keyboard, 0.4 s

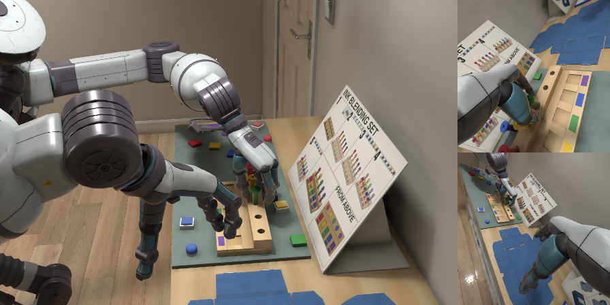R -76 472 596, 0 100 0, 74 0 68, 119, tips 21 -14 152, 30 130 154, 6 130 155. L 49 692 1056, 3 100 -1, -79 3 61, 24, tips 21 -27 153, 23 -89 155, 8 -54 92. Base. Camera 763, -1 48 88, 100 3 0

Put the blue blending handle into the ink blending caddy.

L> r26
